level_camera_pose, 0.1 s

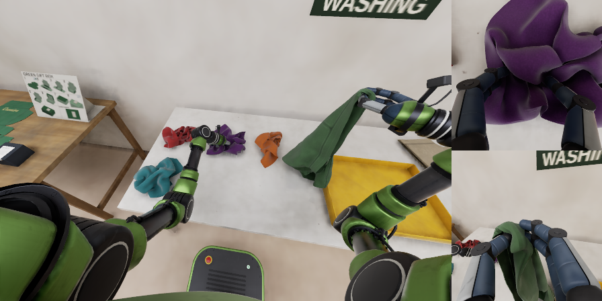R 400 250 393, -15 17 97, 99 0 15, 0, tips 0 -15 143, 12 -3 144, -12 -4 145. L -35 738 627, 6 87 50, 99 1 -14, 64, tips 0 38 146, 12 -35 147, -12 -50 146. Base. Head 8 52. Camera 760, 0 79 61, 100 0 0
R600563348485517597599500515000t500500500i500500500m500500500 L491685407506587550599501486064t500500500i500500500m500500500 B500500500 E500500

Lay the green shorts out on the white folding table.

R600562348t500525486i500482489m500480487 L491685407507587550599500486055t500495500i500505500m500506500
